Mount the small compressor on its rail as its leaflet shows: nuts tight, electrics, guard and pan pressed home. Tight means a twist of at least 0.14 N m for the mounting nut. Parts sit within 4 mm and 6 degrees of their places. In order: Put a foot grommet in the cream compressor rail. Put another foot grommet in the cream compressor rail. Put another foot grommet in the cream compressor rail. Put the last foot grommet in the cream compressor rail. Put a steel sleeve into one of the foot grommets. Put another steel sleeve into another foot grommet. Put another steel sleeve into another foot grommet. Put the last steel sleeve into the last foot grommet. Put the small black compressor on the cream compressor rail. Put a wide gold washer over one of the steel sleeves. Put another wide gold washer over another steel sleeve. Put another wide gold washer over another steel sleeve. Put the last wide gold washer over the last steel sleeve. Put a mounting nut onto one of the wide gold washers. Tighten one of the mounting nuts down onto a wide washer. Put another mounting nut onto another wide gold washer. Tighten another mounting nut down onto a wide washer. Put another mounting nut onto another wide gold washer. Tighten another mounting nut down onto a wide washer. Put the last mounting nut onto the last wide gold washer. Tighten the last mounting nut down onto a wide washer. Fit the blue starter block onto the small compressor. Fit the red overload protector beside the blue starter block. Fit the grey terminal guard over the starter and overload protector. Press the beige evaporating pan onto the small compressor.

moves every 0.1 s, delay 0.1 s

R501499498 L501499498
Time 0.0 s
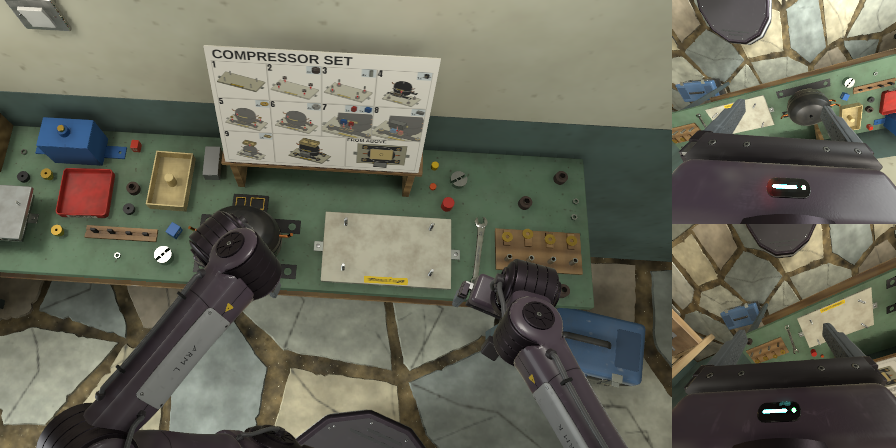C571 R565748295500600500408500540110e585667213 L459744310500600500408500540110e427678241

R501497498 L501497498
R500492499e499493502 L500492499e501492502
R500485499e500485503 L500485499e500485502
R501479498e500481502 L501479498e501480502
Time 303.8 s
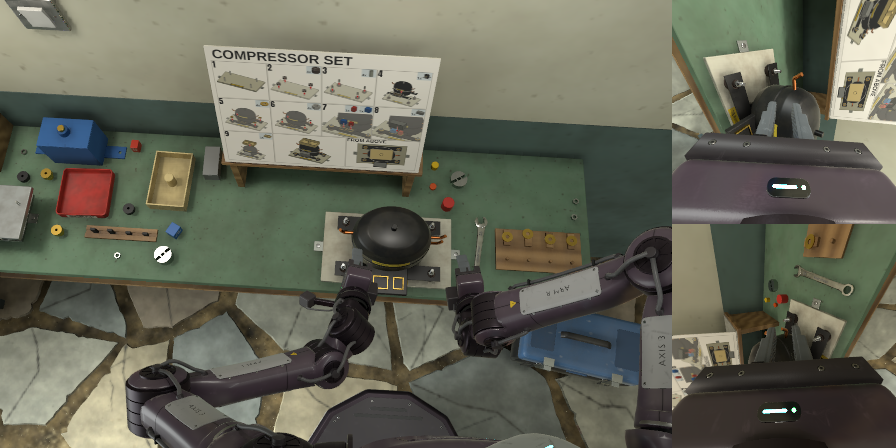C571 R566792329502562578521576439022e611683300 L510793333506561579525422558022e432728258

R516499486497494495504e541500488 L507497487499505505504
R516498487498495496500e555510479 L508497488499505505500
R516498489498495497500e552514474 L509497490499504505500
R515498491498494496500e543515474 L508497491499504505500
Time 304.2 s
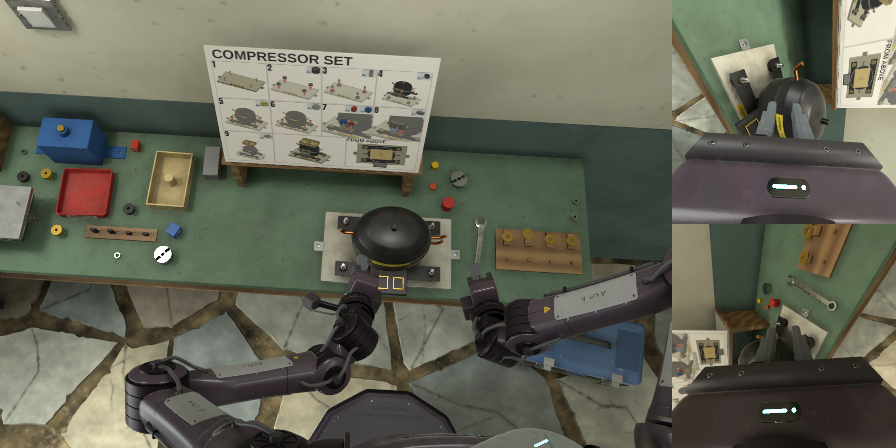C571 R573791324501566575531571437026e632686291 L513792329508563578535426557024e433728259

R514498492498494496497e534511476 L506497491499504504497
R515498491498493495500e529506477 L505497489499505505500
R520499489497491493500e529502474 L509496484499508508500
R524502489496489492500e528499473 L512496480498510510500
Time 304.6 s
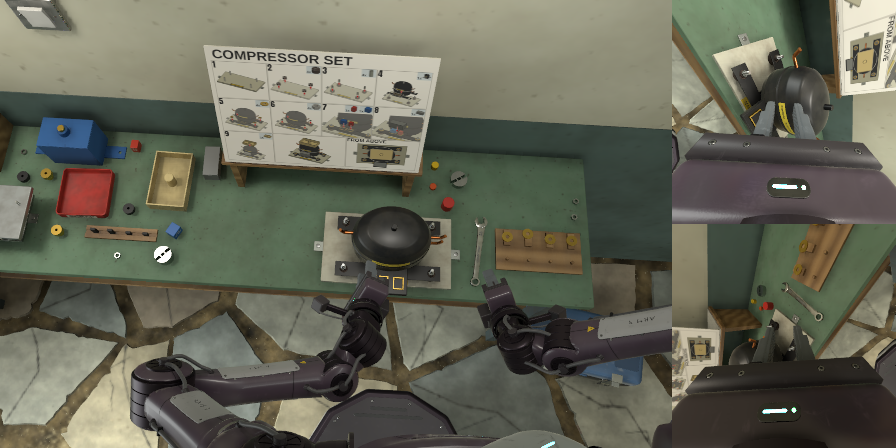C571 R580790320498569572543566438026e646689280 L516791324508565576546430555026e434728261

R525505492496489491503e524496474 L514496480498510510500
R524507495495489491503e520496477 L516498482498510510504
R523508497495488491500e516494480 L518501486498510510500
R523508497495488491500e514495481 L520505489497510510505
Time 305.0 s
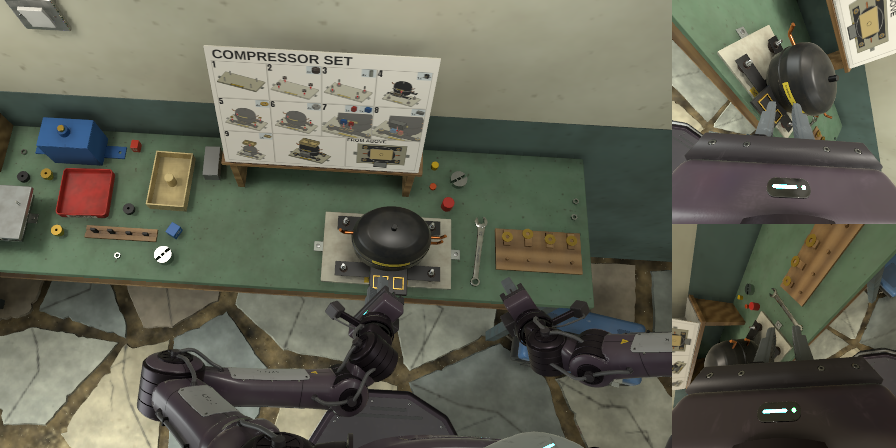C571 R591793317496575566562554443029e656687269 L523789316510568572564440548023e438730265

R522508497495489491500e512497482 L522507492498510510500
R522508496495489491503e511499482 L524509493498510510500
R523508496495489491500e510499482 L525509495498510510500
R523508496495489490504e509500483 L524509495498510510500
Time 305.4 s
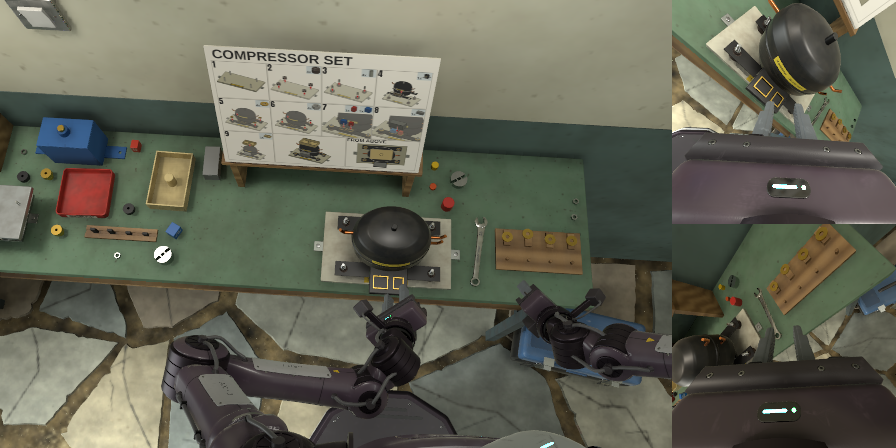C571 R601797316496580560578540452026e661685261 L533793314510573568580453538028e448733271

R523507495495489490500e507500485 L524509495498510510500
R522507496495489491500e506501486 L524510494497510510504
R522508497495489491500e506501487 L524509495497510510500
R522508497496489491503e504503489 L523510496498510510505
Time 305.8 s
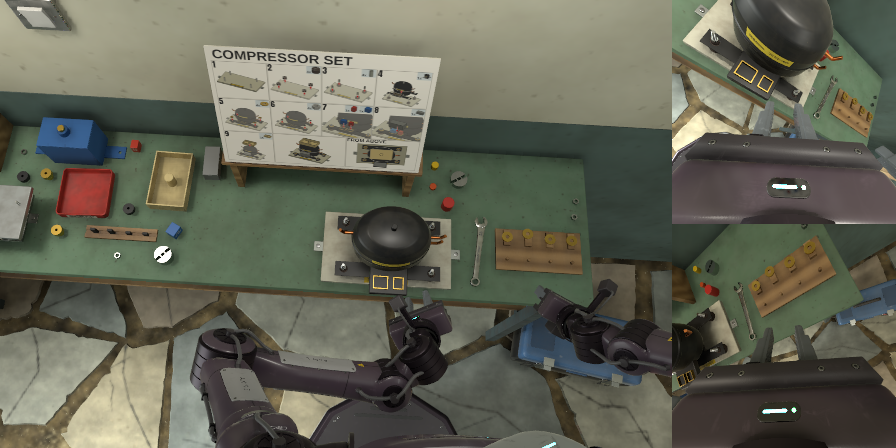C571 R612800315498585553590525464030e664686254 L544798312508576564591469526028e458737273

R522506497496489491500e504501490 L523512496498509509500
R522506496495489491500e503501492 L523514498497509509500
R522506496495489491500e502501494 L522516501497510509500
R522507497495489491500e501503495 L521519502498510509500
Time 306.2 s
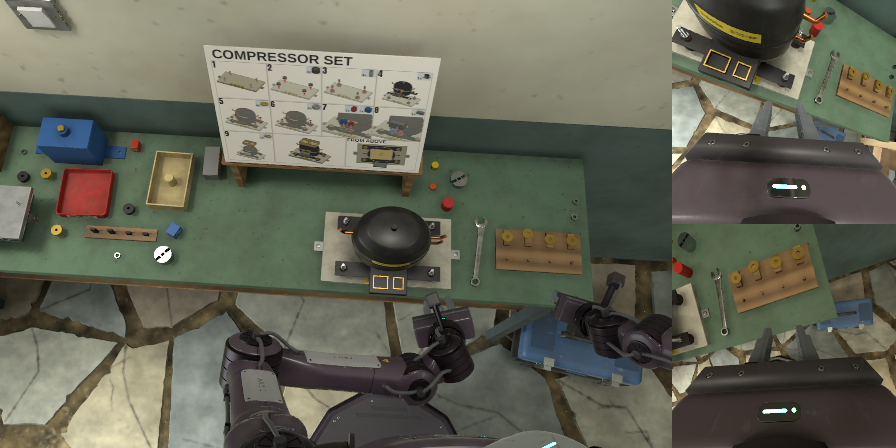C571 R623804314501589546597509479033e666686249 L555804312505580560598484513033e468742271

R520506497496490491500e501504495 L520521504498509509500
R517505497496491493503e501503497 L520522504498509508504
R512503498497494495500e501502498 L518519504498508507500
R505501499499497497505 L514514503498506506505
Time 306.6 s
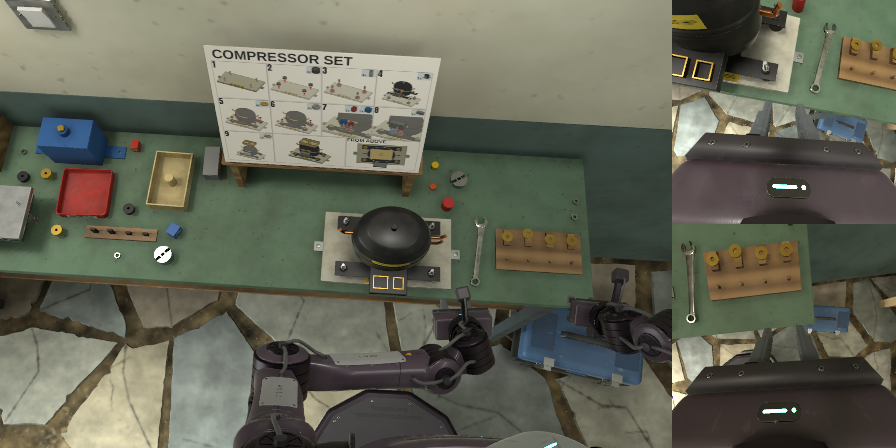C571 R632807313505591541600497494033e666688247 L565814314502582557600498500033e480745268

R501500498 L509509502499505504500
L504505501500503502500
hold
hold
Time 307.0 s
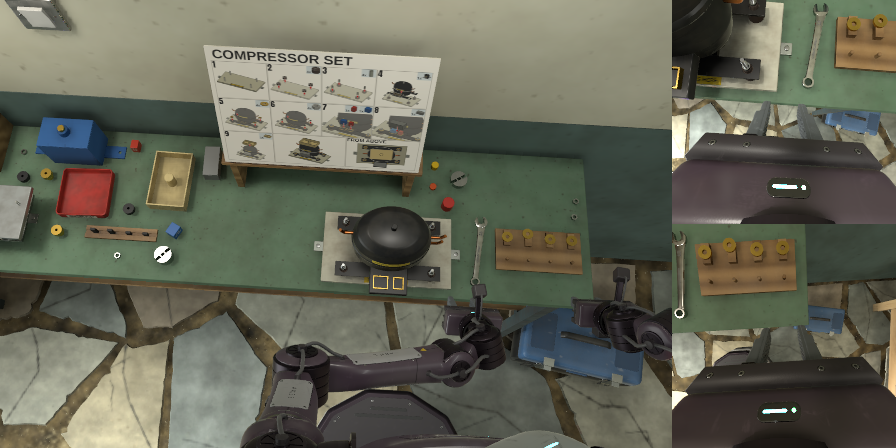C571 R632807313506591541600495496038e666688247 L569818315500583556600504494038e484745268

hold
hold
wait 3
R497498499 L498499500
hold
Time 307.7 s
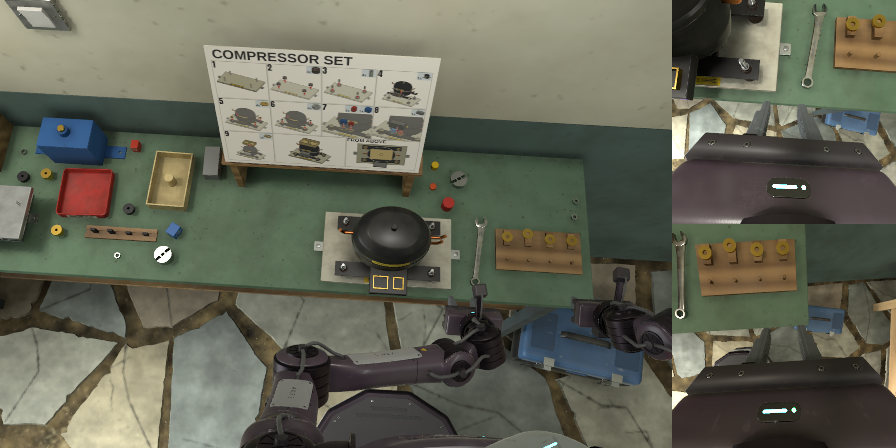C571 R632807313506591541600495496038e666688247 L569818315500583556600504494038e484745268

hold
hold
B502499500
B508494500
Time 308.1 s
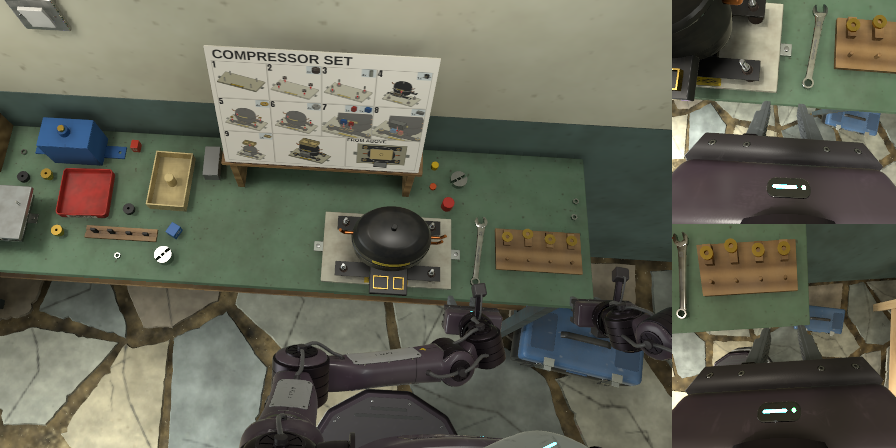C571 R632807313506591541600495496038e666688247 L568818315500583556600504494038e484745268

B518487500
B528480500
B536475500
B542471500
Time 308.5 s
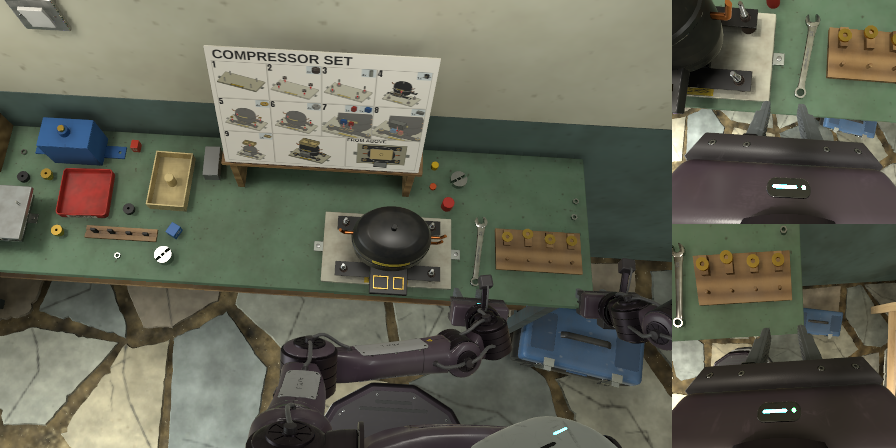C571 R638806321506591541600495496038e675688259 L575817324501583556600504494038e493745279

B545469500
B544469500
B541471500
R497497496 B536474500
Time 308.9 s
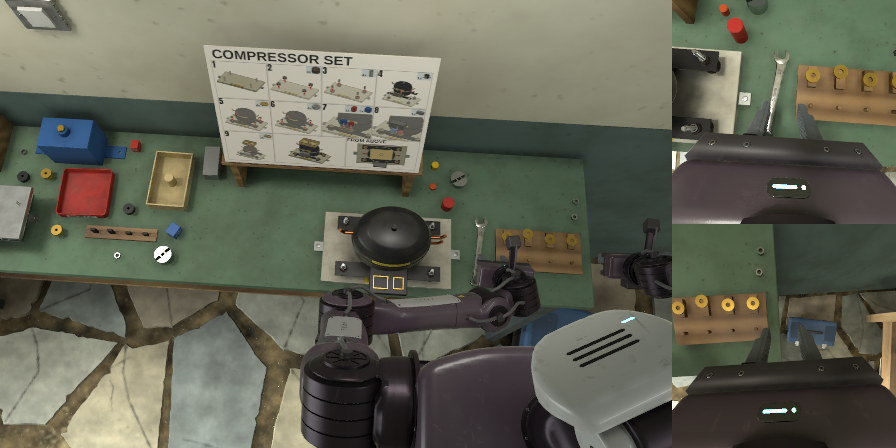C571 R652807339506591540600495496038e686688273 L589818342500583556600504494038e504745293

B529479500
B519486500
B509494500
L497498497
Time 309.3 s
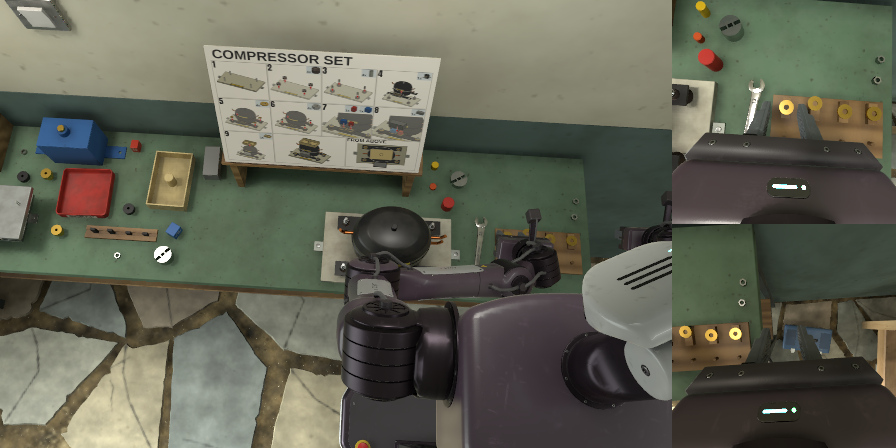C571 R663807352506591540600496496038e697688286 L599818355500583556600504494038e514745307

hold
hold
hold
hold
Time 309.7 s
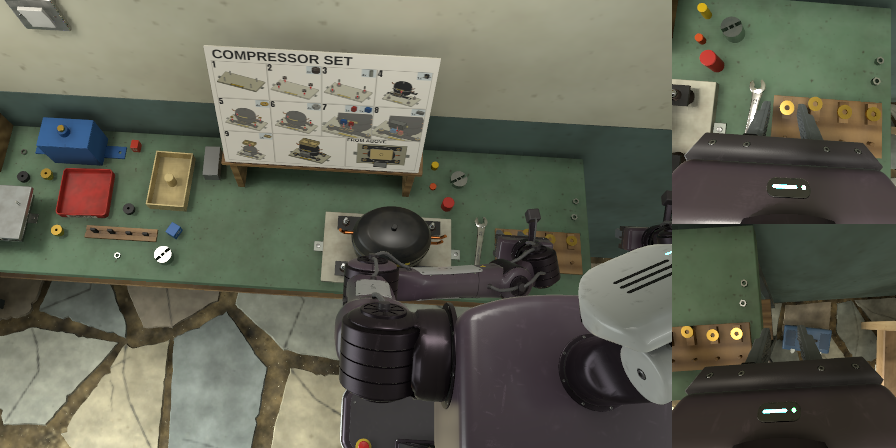C571 R662806351506591541600495496038e697688286 L598817354501583556600504494038e514745306

hold
hold
hold
hold
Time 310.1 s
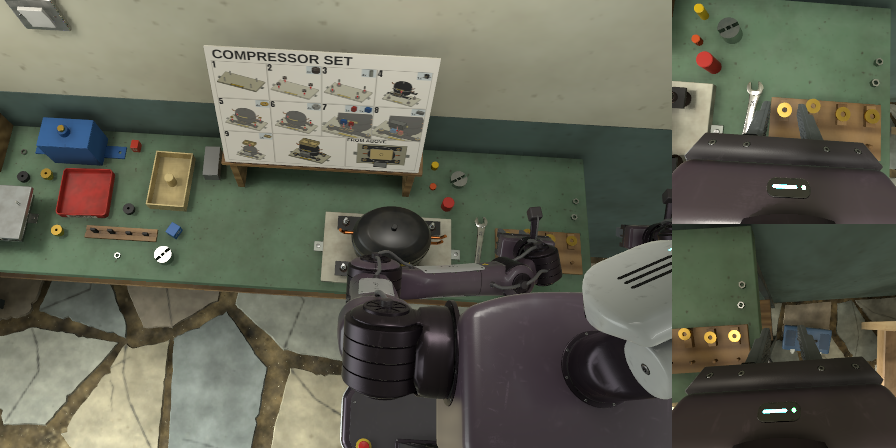C571 R663807352506591541600495496038e697688286 L599818354500583556600504494038e514745307

L499501501501500499496
L501503503501499498500
L501504504501499497500
L501504503501499497506
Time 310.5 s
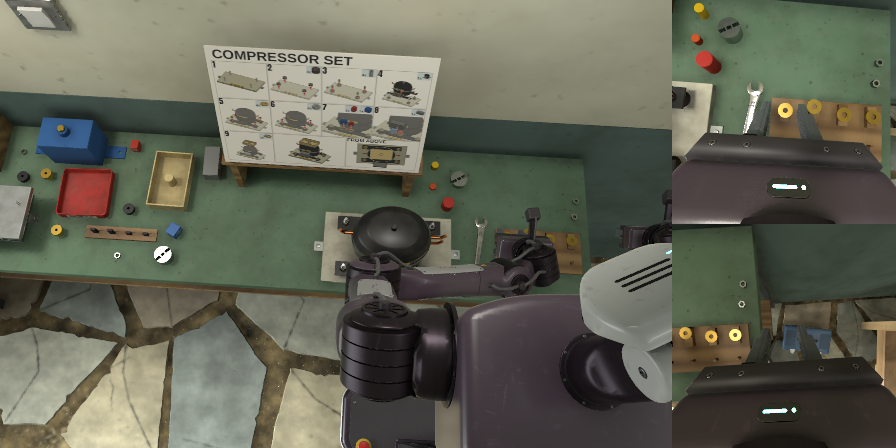C571 R662807352506591541600495496038e697688286 L599819355502582557600502495038e515745306

L499503501
L499502499
L499504499
L499505499
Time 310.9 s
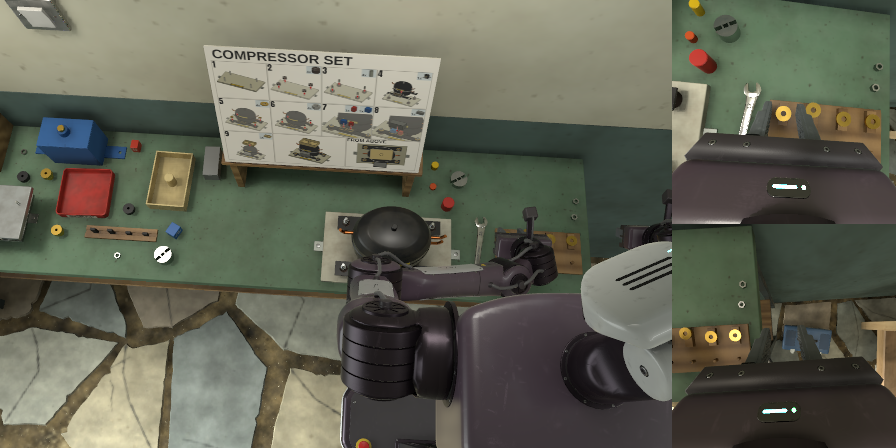C571 R662807352506591541600495496038e697688286 L599820356503582557600500495034e515745306

L499506499
L499506499
L499504499
L499503499
